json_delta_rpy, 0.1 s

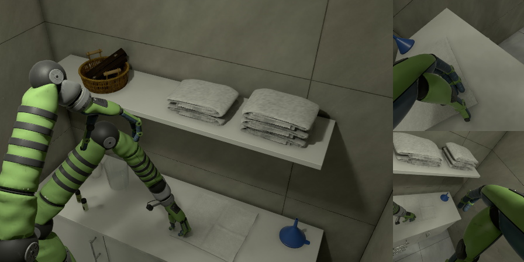R 355 69 755, 0 0 -100, 100 0 0, 118, tips 15 -28 141, 23 110 144, 6 110 144. L 579 271 18, -3 4 -100, -65 76 5, 36, tips 15 -15 147, 23 -66 143, 6 -66 143. Camera 307 -749 1414, 27 74 -62, 94 -34 0

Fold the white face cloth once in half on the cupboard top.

{"left": {"grip": 0.26, "thumb": {"thumb_x": 0.2, "thumb_y": -5.4, "thumb_z": 0.3}, "index": {"index_x": -0.1, "index_y": 5.2, "index_z": -0.1}, "middle": {"middle_x": 0.1, "middle_y": 3.9, "middle_z": -0.1}}}
